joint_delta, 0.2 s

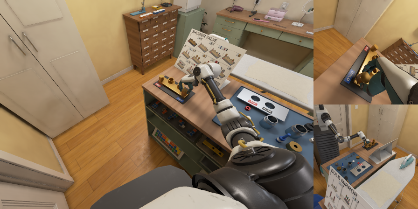R joints 22 41 84 55 -74 -27, 519 -449 67, 0 0 -100, 92 38 0, 27, tips 14 26 124, 24 68 125, 7 69 125, -9 40 60, -21 39 54. Torso joints 405. Base. Head -25 50. Camera 65 -38 642, 57 -27 -77, -42 -91 0

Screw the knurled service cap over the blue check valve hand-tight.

R451458576288527804485t504529490i497484495m499485495r500500499l500500499 B500500500 E500500
